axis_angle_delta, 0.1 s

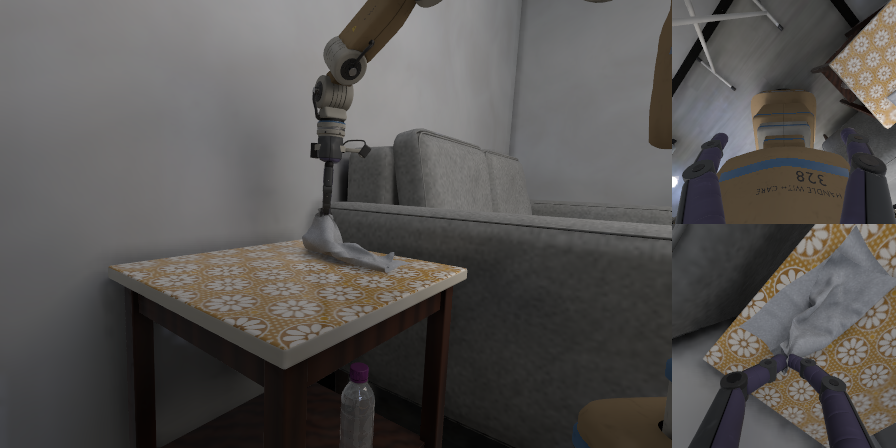R 335 -676 598, 3 -1 -100, 5 100 -1, 0, tips 0 -5 146, 0 9 148. L 284 -10 919, 0 0 -100, 0 -100 0, 126, tips 0 75 146, 0 -74 147. Camera 386 98 650, -9 -99 -11, -100 9 3

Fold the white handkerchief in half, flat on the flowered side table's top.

right position: -0.3 -0.7 -0.6; thumb: 0.0 1.5 -0.8; index: 0.0 -2.8 -1.5
left position: 0.0 0.0 0.0
